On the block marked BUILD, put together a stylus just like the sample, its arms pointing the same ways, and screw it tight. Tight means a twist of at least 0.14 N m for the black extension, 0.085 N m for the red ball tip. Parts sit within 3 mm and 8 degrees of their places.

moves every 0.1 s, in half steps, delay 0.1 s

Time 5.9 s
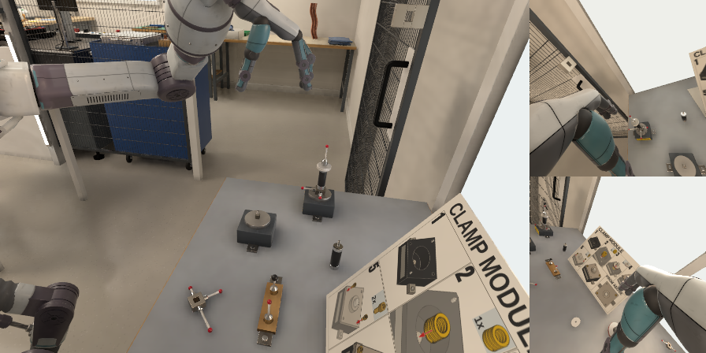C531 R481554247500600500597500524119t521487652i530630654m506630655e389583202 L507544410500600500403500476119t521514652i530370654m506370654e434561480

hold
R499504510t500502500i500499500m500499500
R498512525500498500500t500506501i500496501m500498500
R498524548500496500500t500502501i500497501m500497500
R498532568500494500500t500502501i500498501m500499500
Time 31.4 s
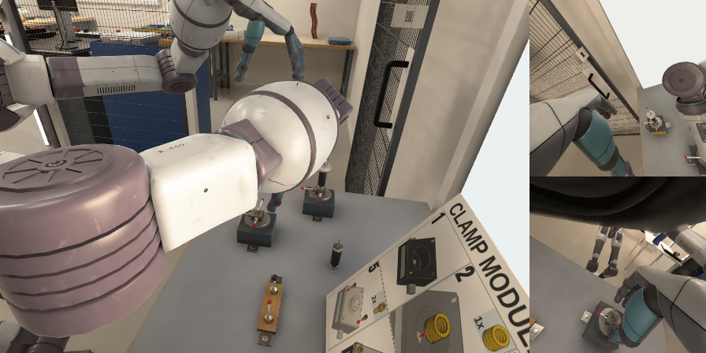C531 R500603384500600500403500522046t521525653i530591654m505591654e466544292 L505544430500600500403500476119t521514652i530370654m506370654e431560501

R513454490501530499500t500495500i500504500m500504500
R515464490501536499500t501499500i500501500m500501500
R517474488500538500500t501496500i500504500m500504500
R520480488500538500500t500499500i500501500m500501500e487498470
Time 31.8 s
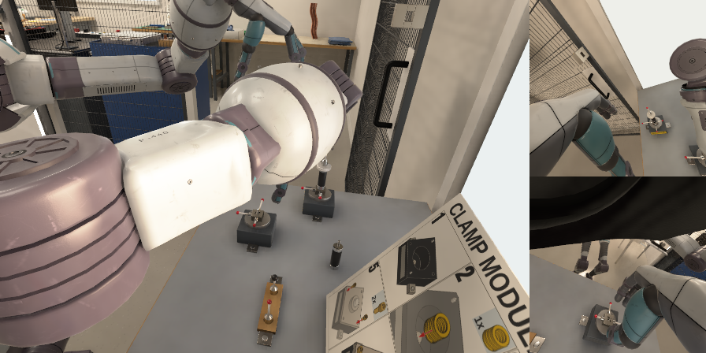C531 R502595383501600500409501541053t521522653i530594654m505595654e464540288 L505544430500600500403500476119t521514652i530370654m506370654e431560501

R522482486500536500500t500496500i500504500m500504500
R522484483503536500500t500499500i500501500m501500500
R522488480501538501500t500496500i500504500m501503500
R524488481500538500500t500499500i500500501m501500500
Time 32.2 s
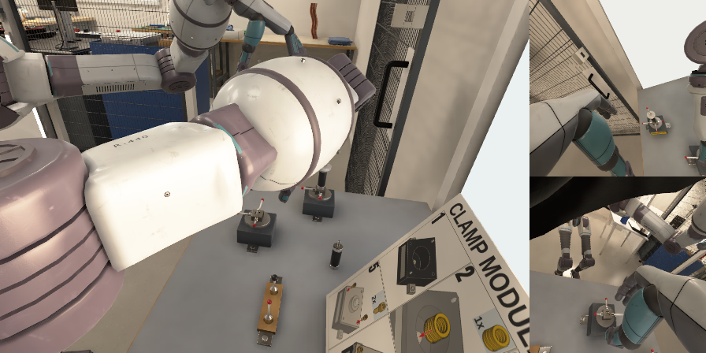C531 R506591380500600500422500563058t521519653i530597654m506598654e461540282 L505544430500600500403500476119t521514652i530370654m506370654e431560501

R527490481501538499500t500496500i500504500m500504500
R527490481501536499500t500499500i500500501m500501500
R527492478501536499500t500496500i500504500m499504500
R527492481500538500500t500499500i500499500m499500500
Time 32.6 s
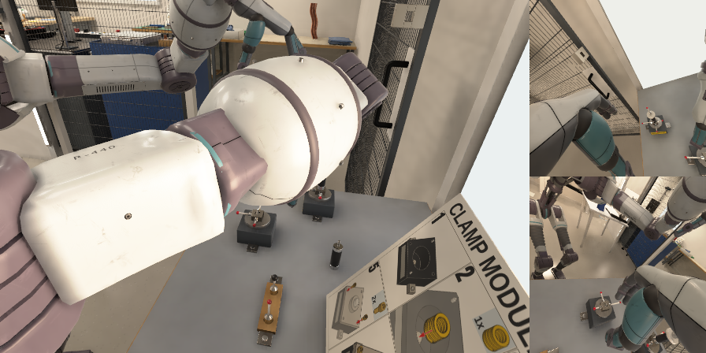C531 R511589376500600500441500581064t521516653i530600655m506600654e457538275 L505544430500600500403500476119t521514652i530370654m506370654e431560501

R527494481500538500500t500496500i500503499m500503500
R525494483501538499500t500500501i500501500m500501500e481500471
R524498484501536499500t500496500i500504500m500504500
R524500481501536499500t501500500i500501500m500501500
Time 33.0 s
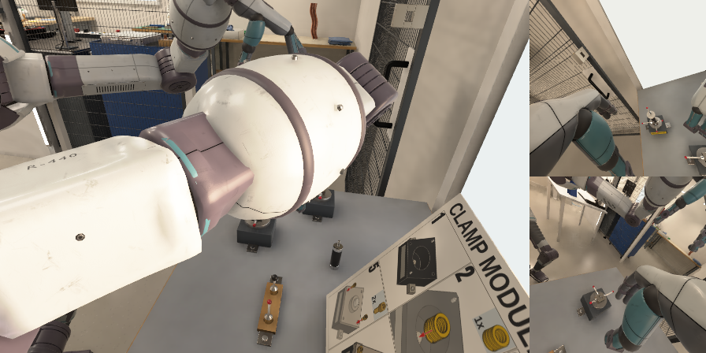C531 R516587373500600500464500593068t521513653i530602654m506602654e453537270 L505544430500600500403500476119t521514652i530370654m506370654e431560501

R527494484501536499500t500497500i500503500m500503500
R524500484501538499500t500499500i500501500m501500500
R524502487500538500500t500496500i500504500m500504500
R525504485500538500500t500499500i500501500m500501500
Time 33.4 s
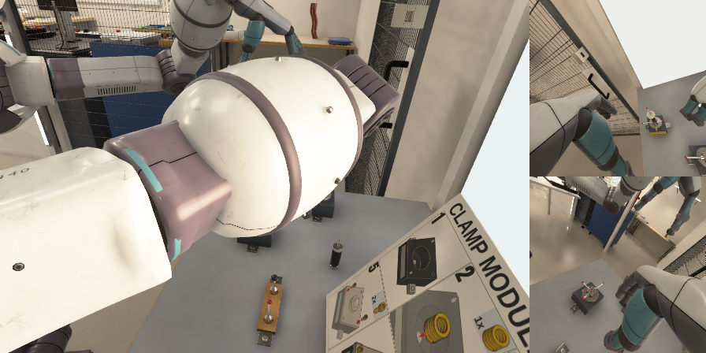C531 R521587369500600500486500599072t521512653i530604655m506604654e450536265 L505544430500600500403500476119t521514652i530370654m506370654e432561500

R527502487501538499500t500497500i500503500m500504500
R525504485501536499500t500499500i499500500m500501500e484498479
R524502487500536497500t500496500i500503500m500504500
R525504485499536499500t500499500i500501500m499500500
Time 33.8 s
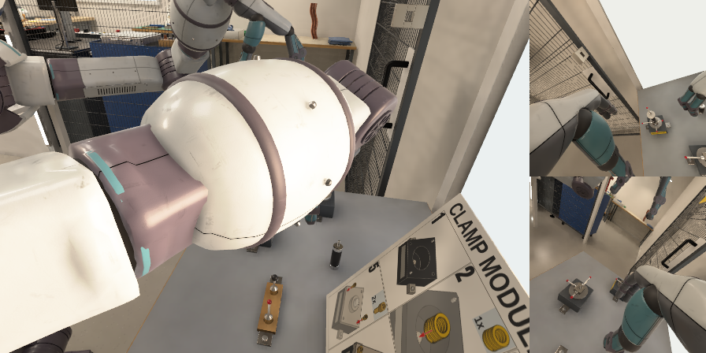C531 R526588367500600500516500599078t521509653i530607655m506608654e447535261 L505544430500600500403500476119t521514652i530370654m506370654e431560500

R524504487500538500500t500496500i500504500m500503500
R525506488501538499500t500499500i500501500m500500501
R525506488500538497500t500496500i500504500m500504500
R525508488500536497500t500499500i500501500m500501500
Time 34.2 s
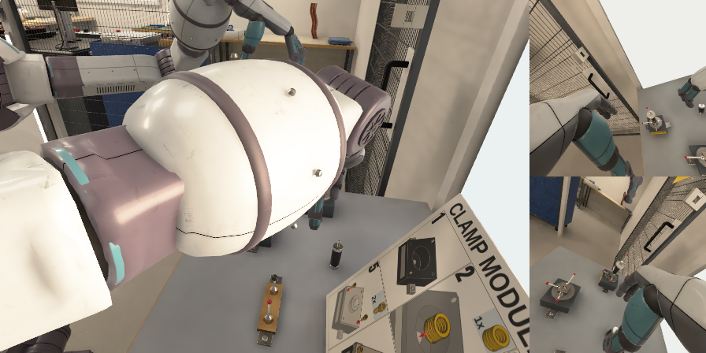C531 R531589364499600500541500591084t521506653i530610655m506610655e444533259 L505544430500600500403500476119t521514652i530370654m506370654e431560501

R525508488500536500500t500496500i500504500m500504500e494492497
R525510488500536500500t500499500i500501500m500501500
R524508490499532499500t500496500i500504500m500504500
R518504493500526497500t500494500i500506500m500506500
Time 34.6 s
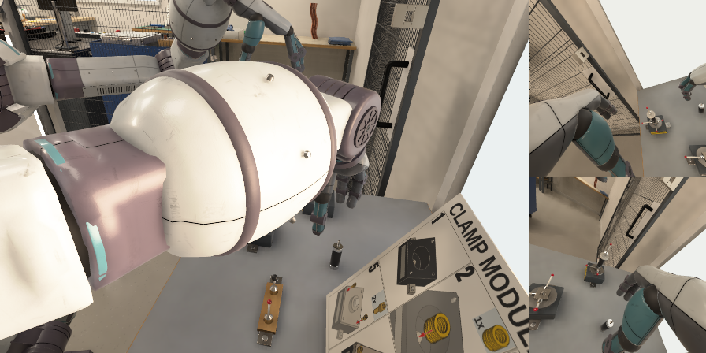C531 R536591361499600500563500578090t521503653i530613655m506613655e443531258 L505544430500600500403500476119t521514652i530370654m506370654e431561500

R510502496500516497500t500491500i500509500m500509500
Rt500492500i500507500m500508500
hold
hold
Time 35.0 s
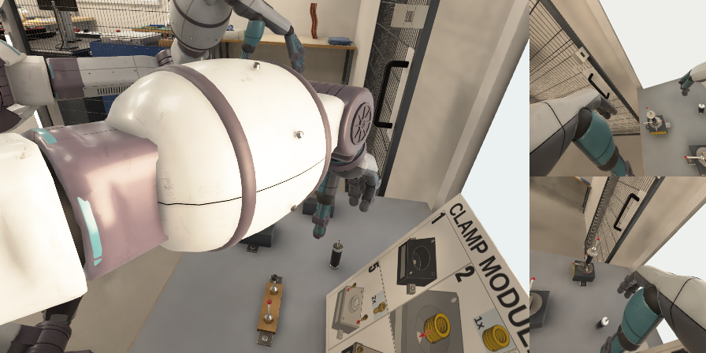C531 R539591360501600500572499569107t521494653i530622655m506622655e443529259 L505544430500600500403500476119t521514652i530370654m506370654e431560500

hold
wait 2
Ri499501500m500497500
Rt500498500i497503500m500473495
Rt500496499i494504499m501449477
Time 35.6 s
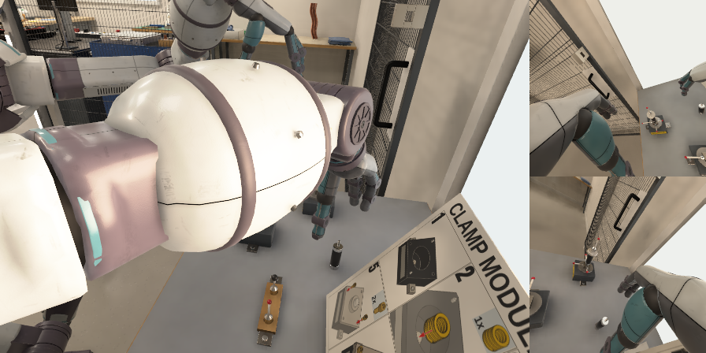C531 R539591360501600500572499570111t521492653i530623655m506623655e443529258 L505544430500600500403500476119t521514652i530370654m506370654e431561500

Rt501495499i494504498m502441451
Rt501496499i495503499m503460447
Rm502484469
hold
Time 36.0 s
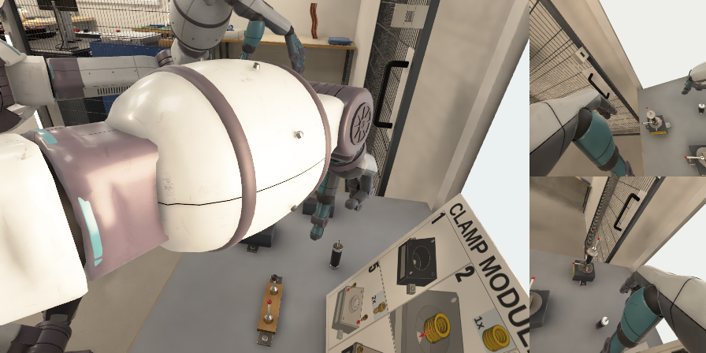C531 R539591360501600500572499570085t522487652i523626654m508558608e443529258 L505544430500600500403500476119t521514652i530370654m506370654e431561500

Rm500499494
hold
hold
hold
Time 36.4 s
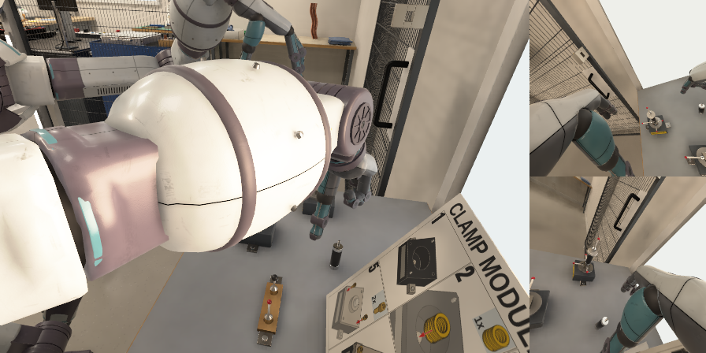C531 R539591360501600500572499570085t522486652i522630652m508555595e443529258 L505544430500600500403500476119t521514652i530370654m506370654e431561500

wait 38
R500502500i500494502
R501508501500500503500t500503501
R506514503t500506502i500494502
R510522504t500509501i500493501
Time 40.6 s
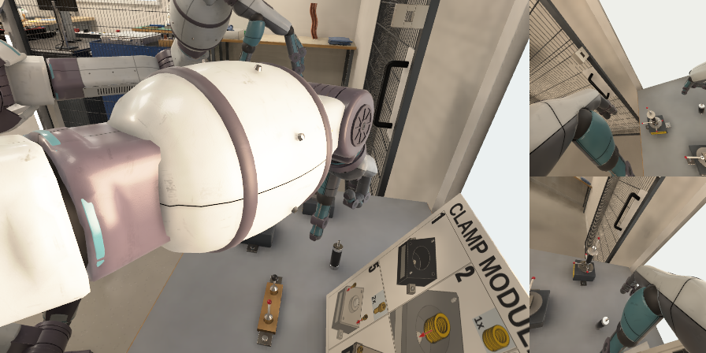C531 R539592360500600500572500570081t522488652i522624654m508554593e443529259 L505544430500600500403500476119t521514652i530370654m506370654e431561500

R513528504t500511500i500491500
R509532503t499511500i499490500
R507532501t499510500i499490500
R503534500t500510500i500490500
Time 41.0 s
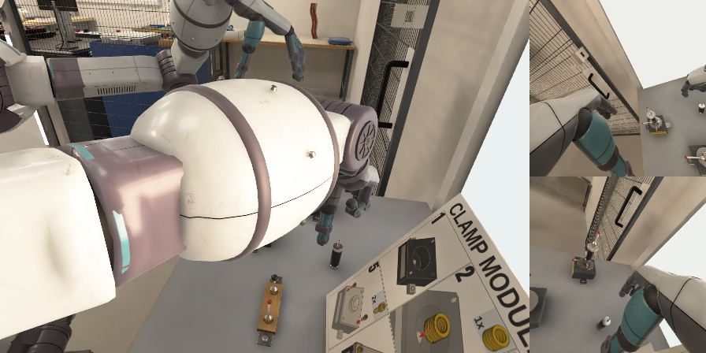C531 R541597361499600500572500570064t522500653i522614655m508554593e445530260 L505544430500600500403500476119t521514652i530370654m506370654e431561500

R503536500t500511500i500490500
R501536501t500510500i500490500
R501536501t500510500i500490500e506518500
R500536500t500509500i501490500
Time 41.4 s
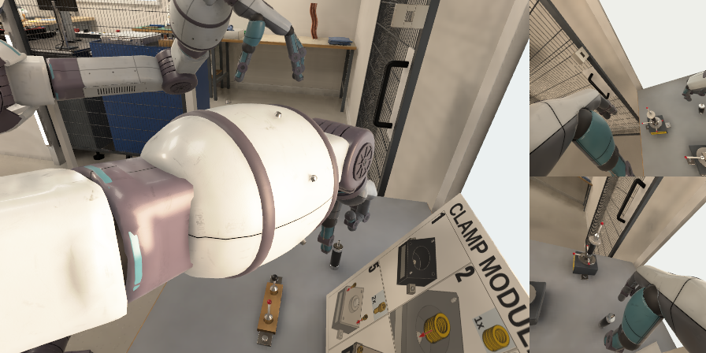C531 R542604361499600500572500570045t521512653i521602655m508554593e446532261 L505544430500600500403500476119t521514652i530370654m506370654e431561500

R499534499t500509500i501489500
R499538499t500509500i500494500
R500534500t500509500i500494500
R500528500t500501499i500495499
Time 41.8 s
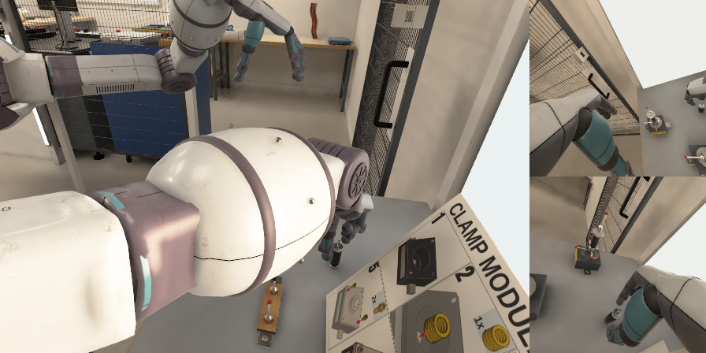C531 R542612361499600500572500570027t521525654i522589655m508554593e447535261 L505544430500600500403500476119t521514652i530370654m506370654e431560501

R499518501t500499500i500498500
R499510501t500501500i500499500
Rt500503500i500497500
Rt501509498i502491498m500500497
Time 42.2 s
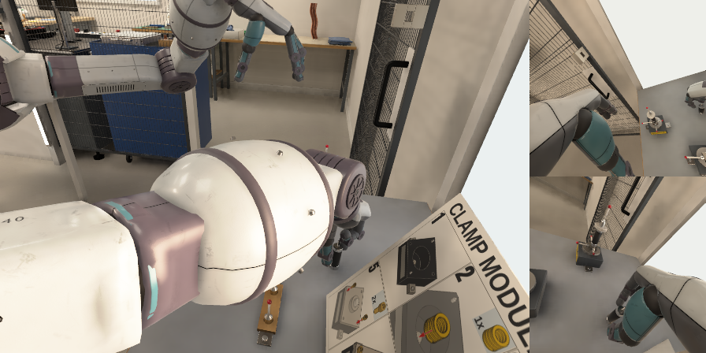C531 R542615361499600500572500570024t521526653i522587655m508554593e447536261 L505544430500600500403500476119t521514652i530370654m506370654e431560501

Rt500502500i500501500m500501500
Ri500503500m500500501
R501500499t499499501i499502501
R504500499i500499500
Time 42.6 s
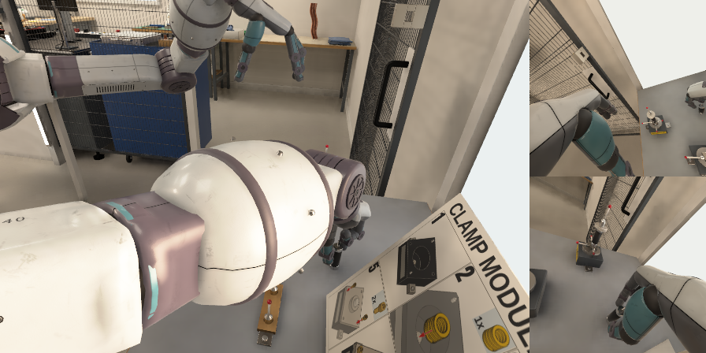C531 R542615361500600500572500570020t522530653i523585654m508554593e447536261 L505544430500600500403500476119t521514652i530370654m506370654e431560501

R504500499t500505499i500495499m500500498
Rt500503500i500498500m500501500
Rm500500501
Rt500505499i500496499m500500499
Rt500501500i500499500m500500501
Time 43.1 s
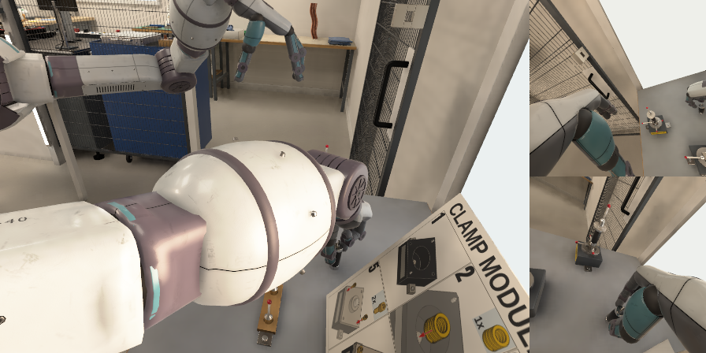C531 R542615361500600500572500570015t521533653i523582654m508555592e448537262 L505544430500600500403500476119t521514652i530370654m506370654e431560501

Rt500502500i500498500m500500499
Rt500498501i500502501m500500501
Rt500501500i500499500
Rt501506499i501495499m500500498
Rt500503500i500498500m500500501
Rt500504500i500497500m500500501
Ri500498501
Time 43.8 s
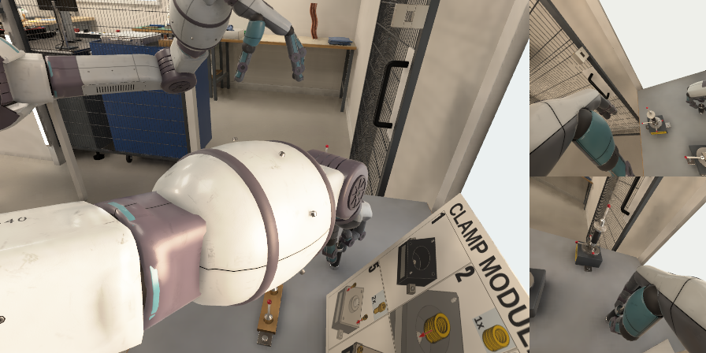C531 R542615361500600500572500570007t522538653i524579654m509554592e448537261 L505544430500600500403500476119t521514652i530370654m506370654e431560501

Rt499503500i500497500
Rt500499500i500501500
R501500499t500504499i500496499m500500499
Rt501508498i501492498m500499496
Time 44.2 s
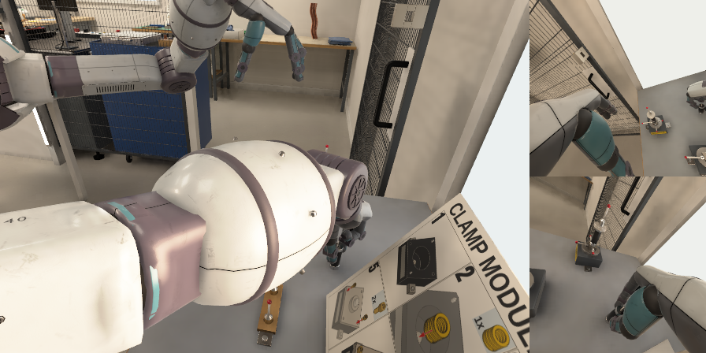C531 R542615361500600500572500570007t521539653i523578655m509554593e447537262 L505544430500600500403500476119t521514652i530370654m506370654e431560501

Rt501511497i502489497
Rm500500496
Rt501511497i502490497m500500496
R500498500m500500496
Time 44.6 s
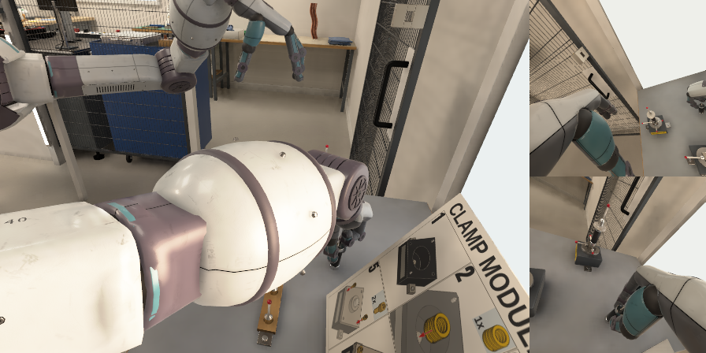C531 R542615361500600500572500570004t522541653i524576655m509554588e448537261 L505544430500600500403500476119t521514652i530370654m506370654e431560501

R500488503m500500496
R500476503m500500496
R499460504
R497450503m500500496
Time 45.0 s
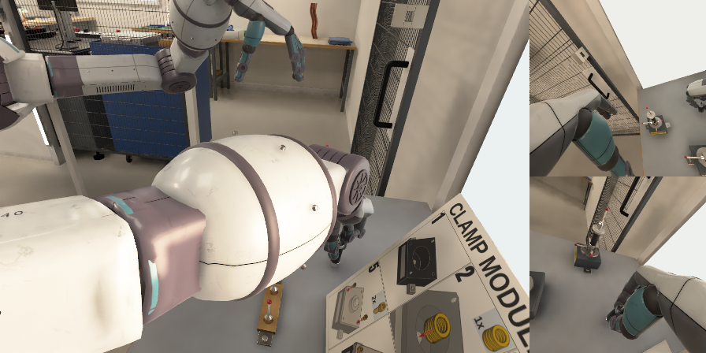C531 R542613361500600500572500570004t522541653i524576655m509554583e447536262 L505544430500600500403500476119t521514652i530370654m506370654e431560501

R492448506
R485454507
R479458513m500502498
R473460516
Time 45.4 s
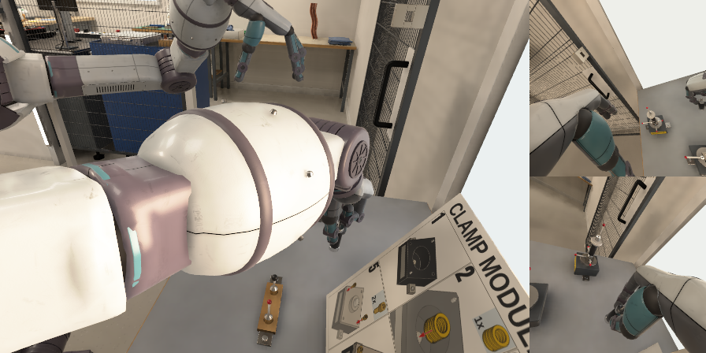C531 R540603362500600500572500570004t522541653i524576655m509554580e446532261 L505544430500600500403500476119t521514652i530370654m506370654e431560501

R469462517
R463468518e490486493
R461472520
R458478523499500501500
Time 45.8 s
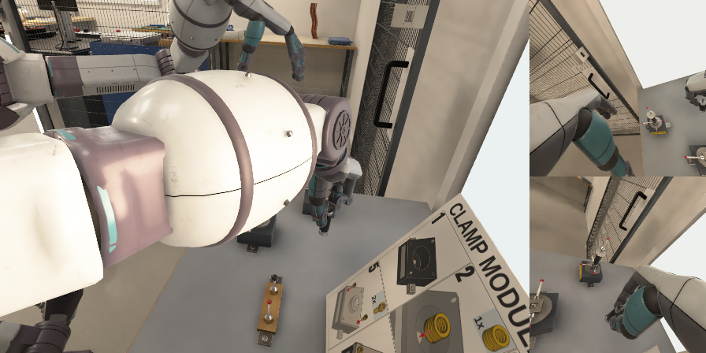C531 R534596366500600500572500570005t522541653i524576655m509556579e444528260 L505544430500600500403500476119t521514652i530370654m506370654e431560501

R458480526
R457484528
R455486526e496494496
R454488525
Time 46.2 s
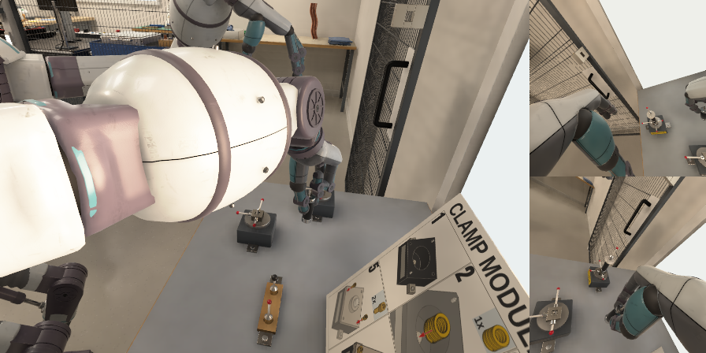C531 R526592371500600500572501569005t522541653i524576655m509556579e443525259 L505544430500600500403500476119t521514652i530370654m506370654e431560501

R454494525
R452496526
R454498528
R454500528
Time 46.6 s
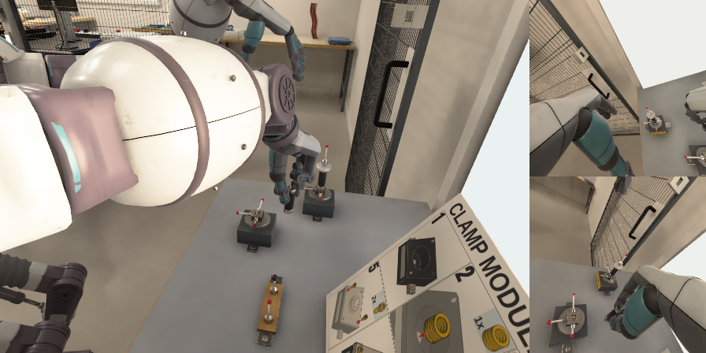C531 R516590376500600500572501569005t522541653i524576655m509556579e442523259 L505544430500600500403500476119t521514652i530370654m506370654e431560501

R454504528
R455508526
R457514525
R458516523e504504504
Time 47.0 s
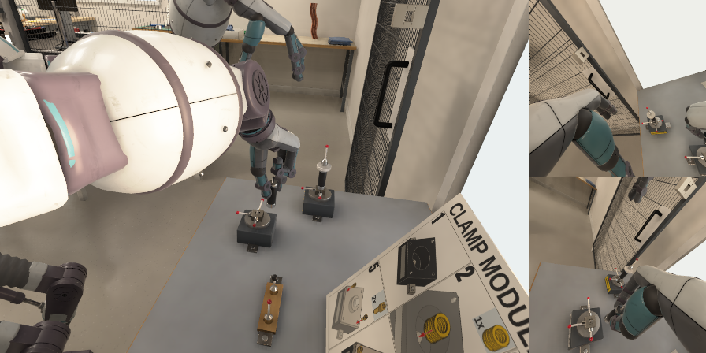C531 R508591381500600499572501569005t522541653i524576655m509556579e442522260 L505544430500600500403500476119t521514652i530370654m506370654e431560501

R465516519
R475512515
R487506507
hold
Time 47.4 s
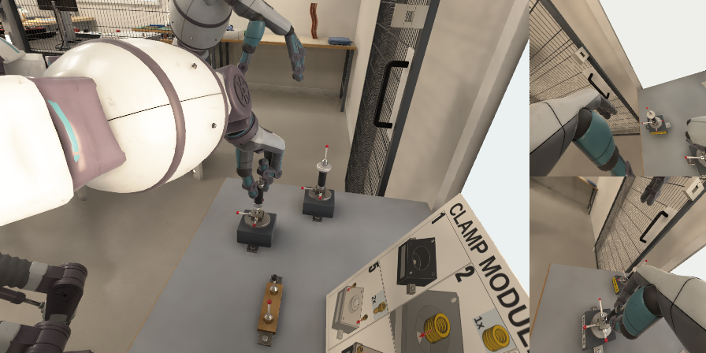C531 R501594386500600500572501569005t522541653i524576655m509556579e443522260 L505544430500600500403500476119t521514652i530370654m506370654e431560501

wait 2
R500500500
R499502499500500497500
R497506500501500496500
R496508499500500494500
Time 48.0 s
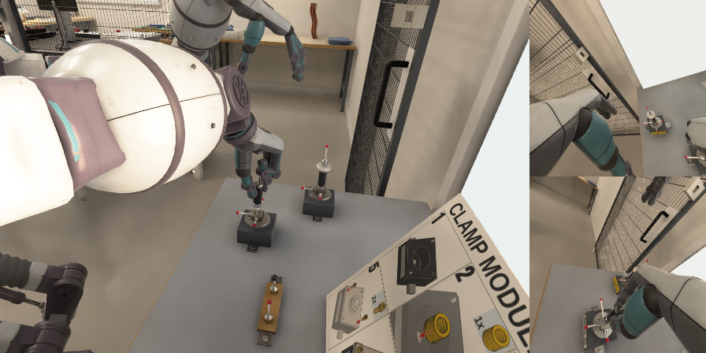C531 R500595386500600500572500570005t522541653i524576655m509556579e443522260 L505544430500600500403500476119t521514652i530370654m506370654e431560501

R496510499500500494500t502510497
R499510499
R500508497
R501506499
